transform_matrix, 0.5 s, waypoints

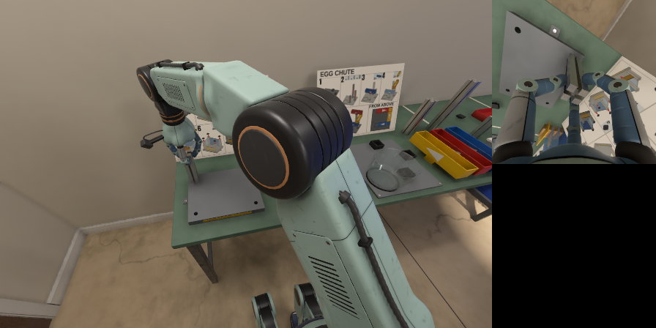R 508 293 144, 4 1 -100, 100 -1 4, 27, tips 0 -19 144, 19 12 145, -19 12 145. Base. Head -12 48. Camera 59 193 574, 66 -14 -74, -21 -98 0
matrix: 0.006 0.999 0.036 0.508 1.000 -0.006 0.007 0.293 0.008 0.036 -0.999 0.144; gripper: 0.027; thumb: 0.000 -0.019 0.144; index: 0.019 0.012 0.145; middle: -0.019 0.012 0.145
base: 0.000 0.000 0.000
head: -0.208 0.838

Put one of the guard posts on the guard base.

matrix: 0.005 1.000 0.027 0.509 1.000 -0.005 0.003 0.294 0.003 0.027 -1.000 0.130; gripper: 0.004; thumb: 0.000 0.003 0.131; index: -0.017 -0.010 0.119; middle: 0.016 -0.009 0.119
head: -0.205 0.838
